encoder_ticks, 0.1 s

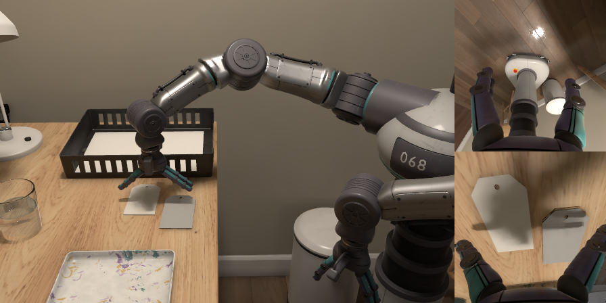R joints 123 53 18 60 -47 -68 -147, 355 -436 24, -2 2 -100, -67 74 3, 83, tips 0 -72 79, 8 73 80, -8 72 81. L joints 110 7 64 91 111 67 -15, 326 -4 30, 0 0 -100, 0 -100 0, 83, tips 0 50 96, 8 -49 97, -8 -49 97. Torso joints 185. Camera 807 200 558, -63 -60 -49, -69 72 0
3452,2647,2256,2735,1517,1277,376,83,0,-72,79,8,73,80,-8,72,81,3302,2127,2772,3087,3313,2813,1881,83,0,50,96,8,-49,97,-8,-49,97,185

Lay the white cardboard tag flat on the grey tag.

3366,2619,2298,2582,1560,1235,297,83,0,-73,78,8,73,80,-8,73,80,3302,2127,2772,3087,3313,2813,1881,83,0,50,96,8,-49,97,-8,-49,97,185
